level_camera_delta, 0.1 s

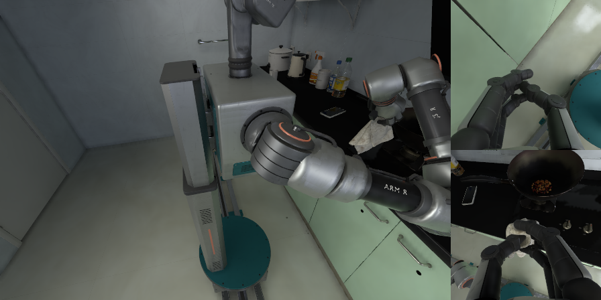R 555 352 601, 61 68 39, 50 5 -87, 1, tips 0 -8 144, 23 -10 142, 0 10 148, -23 -8 141. L 375 848 783, 42 87 -26, -69 13 -71, 0, tips 0 -2 141, 23 2 144, 0 -11 149, -23 2 144. Base. Camera 1422, -4 61 79, 100 6 0

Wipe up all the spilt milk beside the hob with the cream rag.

R500500499500500500499t500523485i500497498m500479491r500498499 L500500500500500500501t500495498i500502499m500515494r500502500 B499438501
